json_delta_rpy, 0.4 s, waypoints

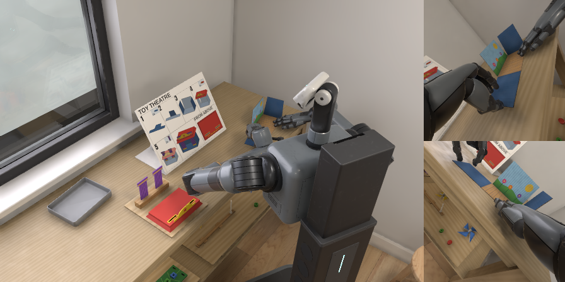R 575 -325 -27, 11 9 -99, 71 69 14, 29, tips 58 103 74, 33 142 96, 6 155 99, -22 144 97. L 547 -86 28, 33 -10 -94, -90 28 -34, 29, tips 17 -22 125, 25 -67 124, 6 -67 124, -13 -40 67. Base. Camera -751 733 1196, 72 -33 -61, -42 -91 0

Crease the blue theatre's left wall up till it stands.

{"right": {"position": {"x": -1.7, "y": -1.5, "z": -9.5}, "rotation": {"roll": -1.5, "pitch": 2.7, "yaw": -0.2}, "grip": 0.14, "thumb": {"thumb_x": 0.4, "thumb_y": -0.2, "thumb_z": 0.4}, "index": {"index_x": 0.0, "index_y": -3.8, "index_z": 3.8}, "middle": {"middle_x": 0.0, "middle_y": -10.6, "middle_z": 11.2}, "ring": {"ring_x": -0.1, "ring_y": -2.3, "ring_z": 2.6}}, "left": {"position": {"x": 6.0, "y": -8.6, "z": 36.0}, "rotation": {"roll": -1.3, "pitch": -2.8, "yaw": 0.0}, "grip": 0.15, "thumb": {"thumb_x": 2.0, "thumb_y": -4.7, "thumb_z": -0.9}, "index": {"index_x": 0.2, "index_y": 0.0, "index_z": -0.1}, "middle": {"middle_x": 0.0, "middle_y": -0.1, "middle_z": 0.0}, "ring": {"ring_x": -0.2, "ring_y": 0.1, "ring_z": -0.2}}, "base": {"forward": -0.1, "left": 0.0, "turn_left": 0.0}}
